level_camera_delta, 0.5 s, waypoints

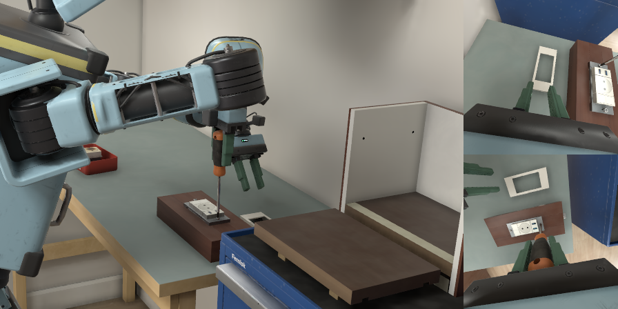R 5 525 1601, -1 100 -1, 51 0 -86, 33. L 84 643 1762, 31 77 -56, -87 0 -49, 30. Base. Camera 728, 2 31 95, 100 -5 0

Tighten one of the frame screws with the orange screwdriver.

R500505498501632500467 L500500500 B500500500
